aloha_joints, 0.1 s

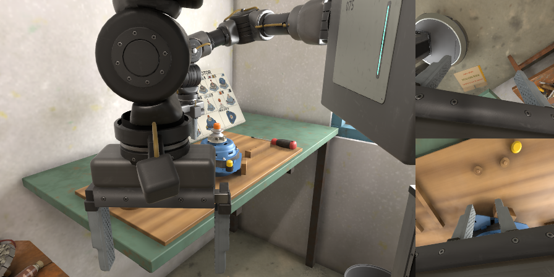R joints 92 61 -110 99 -72 -1 -14, 472 -462 94, 0 1 -100, -63 -78 0, 36. L joints 112 41 -114 130 -72 7 86, 420 271 205, 0 0 -100, 100 1 0, 110. Torso joints 769. Base. Camera 357 541 430, 5 -95 -32, -100 -5 -1
[1.958, 0.723, -1.996, 2.263, -1.261, 0.119, 1.503, 1.00, 1.610, 1.059, -1.914, 1.721, -1.262, -0.021, -0.237, 0.32, 0.769, 0.000, 0.000, 0.000]

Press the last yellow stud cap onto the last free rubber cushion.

[1.961, 0.723, -1.995, 2.263, -1.263, 0.123, 1.503, 1.00, 1.601, 1.087, -1.950, 1.598, -1.221, 0.004, -0.094, 0.32, 0.767, 0.000, 0.000, 0.000]
